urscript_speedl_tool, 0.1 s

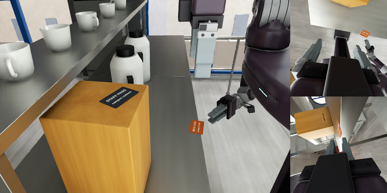R 263 526 682, -83 20 -53, 16 98 11, 22. L 104 152 387, 0 100 0, 12 0 99, 94. Camera 546, -2 52 86, 100 4 0

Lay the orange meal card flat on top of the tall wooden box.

speedl(in_tool([0.032, 0.013, 0.092, 0.64, 0.00, -0.02]), a=5) # right
rq_move(195) # right
speedl(in_tool([0.008, -0.001, 0.002, 0.00, 0.00, 0.00]), a=5) # left
rq_move(0) # left
